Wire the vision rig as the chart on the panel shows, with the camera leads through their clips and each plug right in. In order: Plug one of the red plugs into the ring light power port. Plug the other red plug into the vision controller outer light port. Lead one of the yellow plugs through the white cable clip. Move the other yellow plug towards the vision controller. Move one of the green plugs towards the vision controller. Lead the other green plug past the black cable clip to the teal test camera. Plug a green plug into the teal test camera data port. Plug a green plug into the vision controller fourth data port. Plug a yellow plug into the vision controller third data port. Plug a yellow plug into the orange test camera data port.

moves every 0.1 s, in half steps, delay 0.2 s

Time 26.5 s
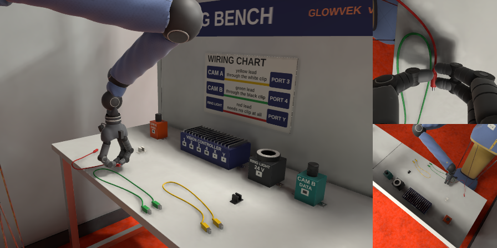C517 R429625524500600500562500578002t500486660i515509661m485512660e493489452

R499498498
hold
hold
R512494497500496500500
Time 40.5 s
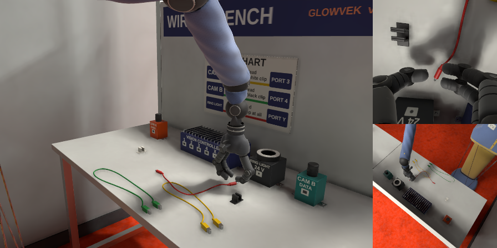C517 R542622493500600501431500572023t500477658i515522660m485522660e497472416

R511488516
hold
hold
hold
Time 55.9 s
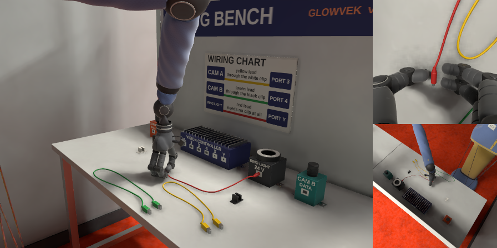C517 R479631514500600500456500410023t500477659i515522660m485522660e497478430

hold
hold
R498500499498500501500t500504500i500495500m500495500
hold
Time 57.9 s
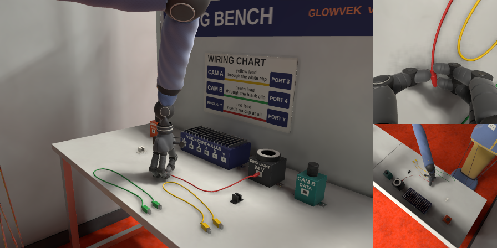C517 R480631514500600500456500410005t500483658i515506660m485515660e497477430

R496476501
hold
R498496501
hold
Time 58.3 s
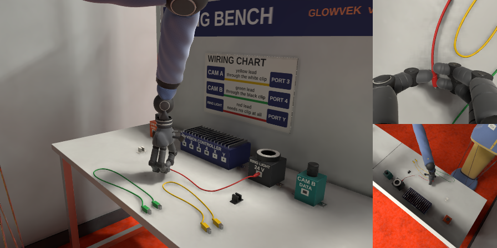C517 R479626514500600500456500410003t500485657i515506660m485514660e497474429

R498498501
R498510501
R498522501
R498526499e498516509
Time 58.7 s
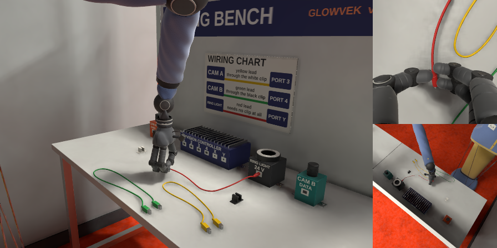C517 R479626514500600500456500410003t500485657i515506660m485514660e497475429

R496520499e498514509
R496510501e499508504
hold
hold
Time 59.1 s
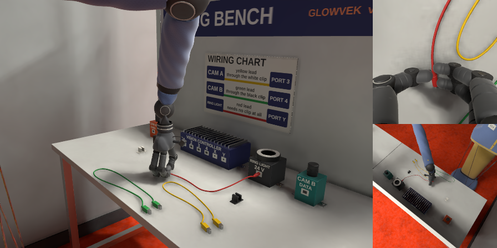C517 R479632514500600499456499410003t500485657i515506660m485514660e497477431

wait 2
Rt500511494i500491494
Rt500505497i500499497m500495497
Rt500496500i500510499m500503499
Rt500492502i500513499m500507500
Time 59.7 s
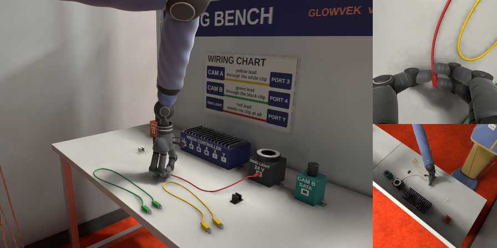C517 R479632514500600500456500410004t500485657i515506660m485514660e497477431

Rt500492502i500514500m500508500
Ri500509501m500505501
Rt500498500i500504501
hold
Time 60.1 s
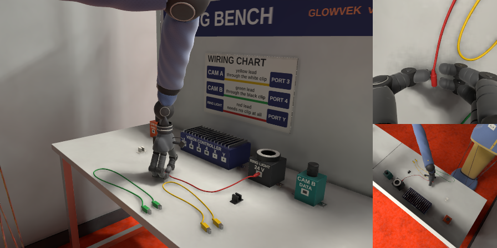C517 R479632514500600500456500410021t500477659i515520660m485521660e497477431

hold
Rt500501500
hold
hold
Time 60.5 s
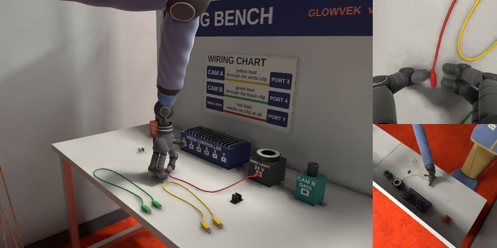C517 R479632514500600500456500410023t500477659i515522660m485522660e497477431

R498492501
R498480501
R496466499
R496452499
R487448506
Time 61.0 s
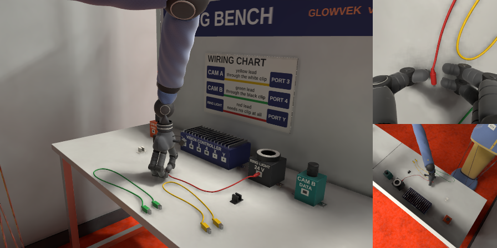C517 R479628514500600500456500410023t500477659i515522660m485522660e497475430

R464458519
R453472524
R471484515
R489494505
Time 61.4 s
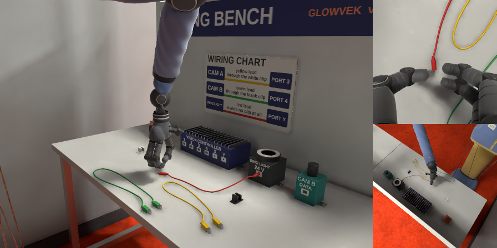C517 R474620517500600500456500410023t500477659i515522660m485522660e497472431

hold
hold
R503504497499498496500
R509512495498494494500e500500513
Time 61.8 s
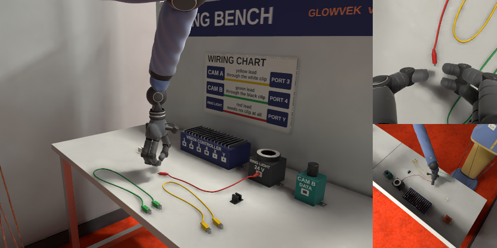C517 R473619517500600500456500410023t500477659i515522660m485522660e497471431

R515524494497490490500
R521532492497488488500
R520538490495488489500
R516534491497490490500e497534503
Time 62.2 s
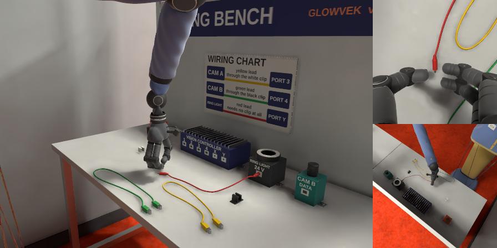C517 R476625516506600498462500408023t500477659i515522660m485522660e497473435

R509528495498492492500e496544493
R503520495e497536488
R498512499e498520494
R498504501
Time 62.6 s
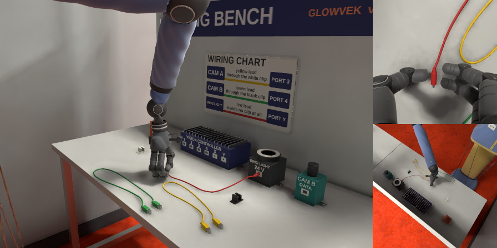C517 R479632514511599496467500406023t500477659i515522660m485522660e496480435

hold
hold
Rt500505500i500495500m500496501
R496500499
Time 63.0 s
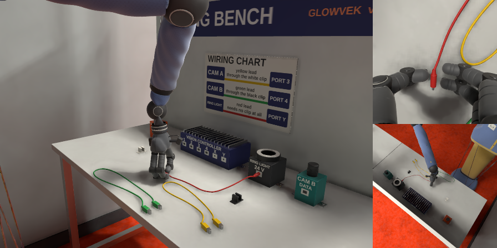C517 R480632514511599496467500405022t500477659i515522660m485521659e496480435

Ri500495500m500496501
Rt500503500i500495500m500496501
Rt500503500i500495500m500496501
Rt500503500i500495500m500496501
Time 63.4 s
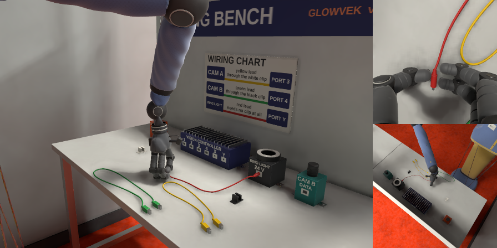C517 R480632514511599496467500405012t500482659i515517660m485516659e496480435

Rt500501500i500495500m500500501
Rt500498500i500494500m500502501
R499500502i500494499
Ri500493499
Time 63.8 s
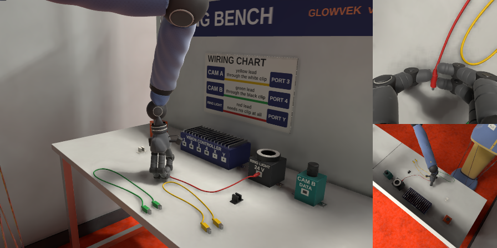C517 R480632514511599496467500405008t500483659i515512661m485514659e496480435

Ri500494499
R496498499t500501500i500497499
R496496499t500508496i500495496m500496498
R496492499t500515492i500490493m500490496
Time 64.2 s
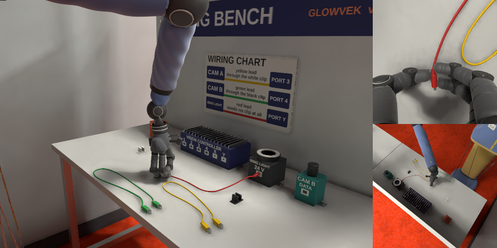C517 R480632515511599496467500406008t500481659i515507661m485515659e496480435

R496486499t500519489i500486490m500486493
R496478501
R498470501i500485491m500486493
R498464501t500513493i500488493m500488495
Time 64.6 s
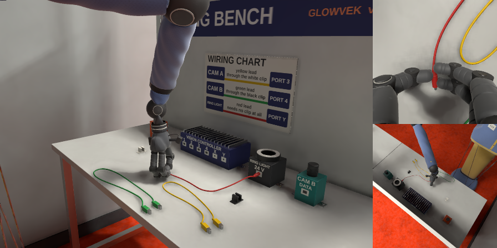C517 R479630514511599496467500406003t500486658i515507660m485514659e496479434

R498476501t500511494i500489494m500490496
R496490501t500512493
hold
hold
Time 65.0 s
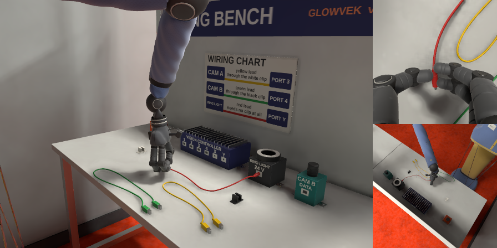C517 R479625514511599497467500406003t500485658i515507661m485515660e497476433

R509494502502514501500
R522490504504530501500
R537484506505552503500t500513493i500487493m500488494
R548480509508570506500t500514492i500486492m500487493e500502477
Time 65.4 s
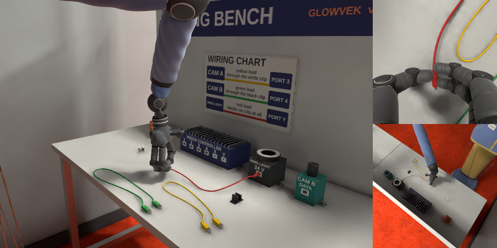C517 R482625515510599497457502410003t500486658i515507661m485515660e497477431

R560476514510582505500t500516491i500485490m500485492
R567474514508588506500t500516490i500484489
R568478513508592506500
R568482513507592504500t500516490
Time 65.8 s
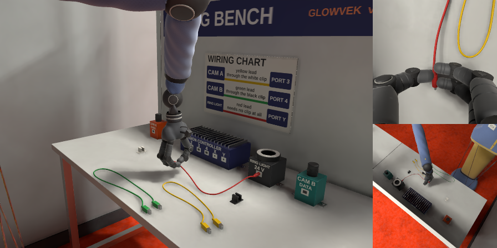C517 R495621517504600498414503449002t500487657i515507661m485514660e497478426

R568494513505592503500e497520497
R567500514504592501500e497522505
R565508514506592498500e496532509
R566512512505592496500e495538510
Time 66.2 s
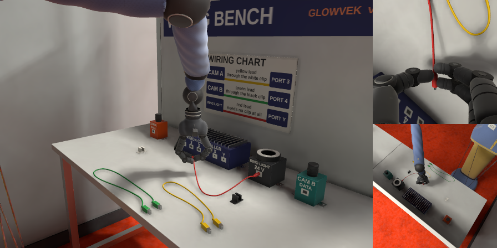C517 R510619521501600501401501516002t500487657i515507661m485514660e496482425

R564510511505586496500e495534512
R553510510506576498500e495530512
R538508510506558498500
R527502507503540497500
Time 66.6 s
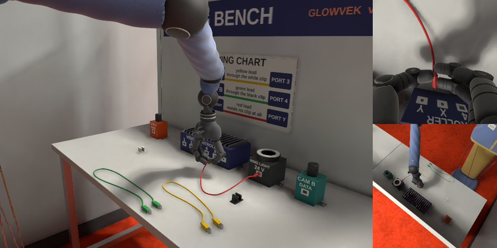C517 R524623523503600503431500572002t500487657i515507661m485514660e495488426

R511500503501520498500
hold
Rt500515491i500485490m500486492
R498496499t500512494i500487493m500489494
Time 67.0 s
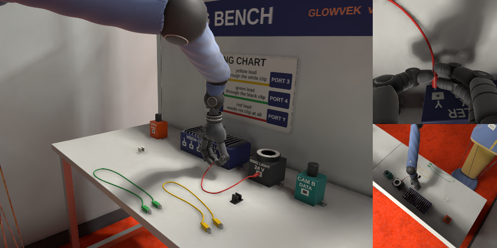C517 R528624524504600504446499584002t500487657i515507661m485514660e495490427

Rt500511494i500488493
hold
hold
R496496501500502500500
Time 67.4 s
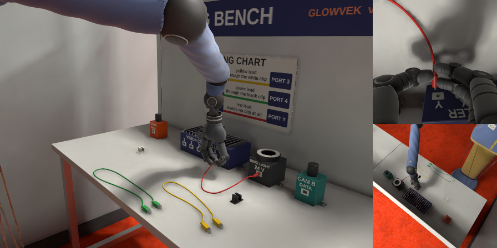C517 R528624524504600504446499584002t500486658i515507661m485514660e495490427

R498496501498500501500
R501494502498496501500
R502494508497494503500
R505494511495492504500
R508492512495492504500
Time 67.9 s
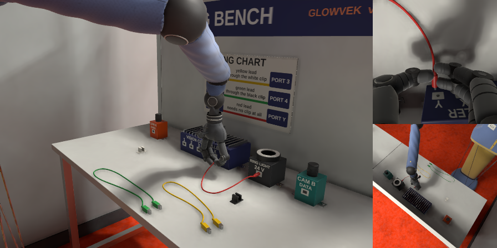C517 R528623524504600503444499583002t500486658i515507661m485514660e495490429

R507494510497494503500
R507496508
R504498507500498500500
R502500506
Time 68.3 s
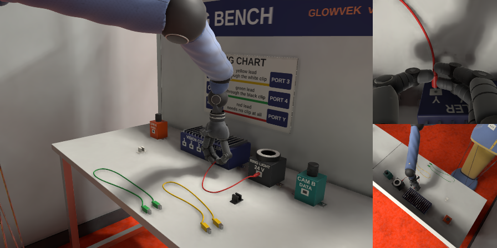C517 R530623526500600500440500580002t500486658i515507661m485514660e495490434

R501500504
R501498504
R501496504
R501496504
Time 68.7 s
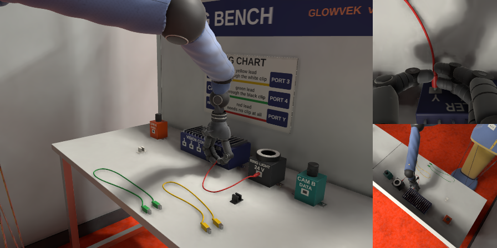C517 R532624528500600500440500580002t500486658i515507661m485514660e494490436

R503496503t500513493i500487492m500488494
Rt500515491i500485491m500487493
Rt500516490i500484490m500485492
Rt500517490
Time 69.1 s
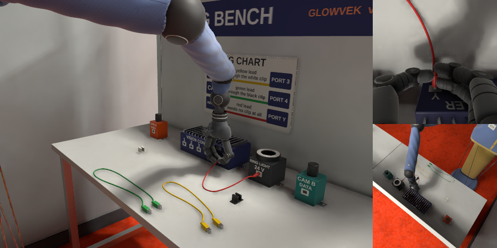C517 R532624528500600500440500580002t500487658i515506661m485514660e494490437

hold
Rt500517489
R501496502
R504496505
R507496508
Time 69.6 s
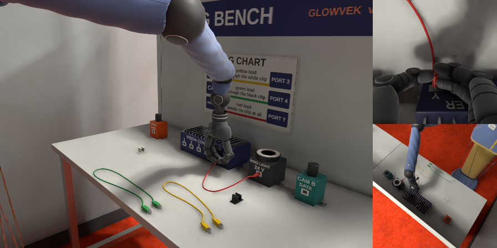C517 R532624528501600500440500580001t500487658i515506661m485514660e494490437

R509496510
R509496510498502501500
R510494512493504506500
R510492512490502509500
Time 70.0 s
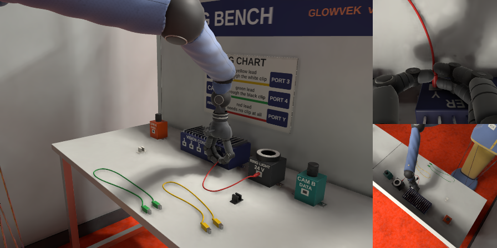C517 R533624529500600500440500580001t500487658i515506661m485514660e494491438

R512492511493498506500
R511496509498498501500
R510500507509500489500
R508502506516506483500
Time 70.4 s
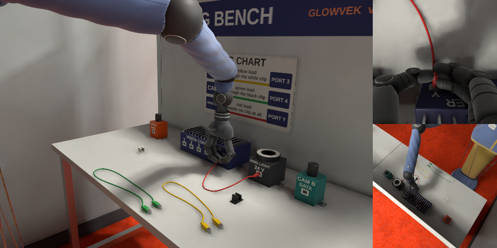C517 R533623529498600497437501578001t500487658i515506661m485514660e494490442

R504498505509514489500
R503496510502516499500
R505494511494506508500e498500542
R507492508491498511500e500492556
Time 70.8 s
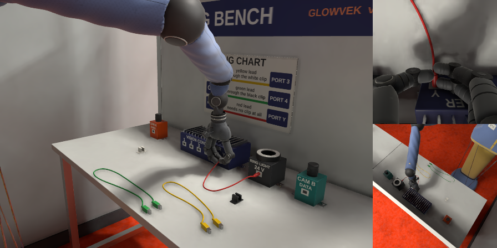C517 R533624529506600505441499581001t500487658i515506661m485513660e494491433

R507492508492500509500e498500549
Re497504532
hold
hold
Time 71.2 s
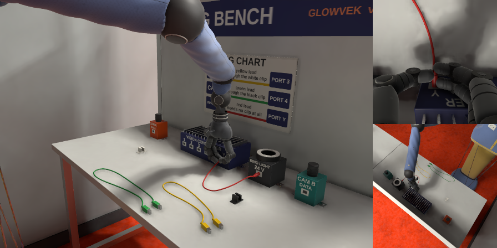C517 R533624529502600502438500578000t500487658i515506661m485513660e494490437

R503496503t500516490
R500496500t500509494i500493494m500492495
R498496501t500497499i500507497m500502498
Rt500490502i500512499m500508500
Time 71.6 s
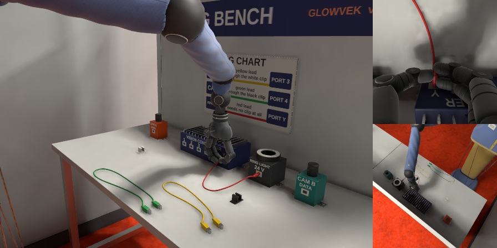C517 R533624529502600502438500578001t500487658i515506661m485513660e494490437

Rt500489502i500515499m500509500
Rt500492501i500511501m500509501
Rt500497499m500508500
Rt500500499i500501500m500506500
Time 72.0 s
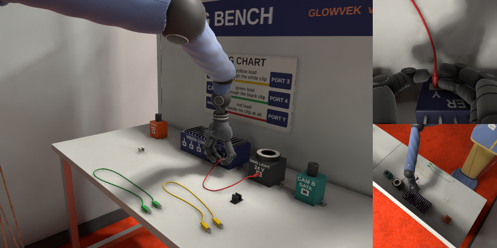C517 R533624529501600501439499579021t500477659i515520660m485519660e494490437

R499494504m500505501
hold
R497492503
R494488500
R488482493
